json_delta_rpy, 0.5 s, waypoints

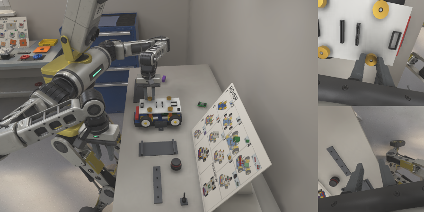R 329 -360 184, 0 -1 -100, -99 -14 0, 32. L 318 100 109, 0 0 -100, -97 -26 0, 24. Base. Camera 665 -789 753, -26 76 -59, 95 30 -3

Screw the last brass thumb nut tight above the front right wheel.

{"right": {"position": {"x": 0.1, "y": -0.2, "z": -0.2}}, "left": {"position": {"x": 0.8, "y": -0.3, "z": 0.0}, "rotation": {"roll": -0.2, "pitch": -0.4, "yaw": 24.1}, "grip": 0.35}, "base": {"forward": -0.1, "left": 0.0, "turn_left": 0.0}}
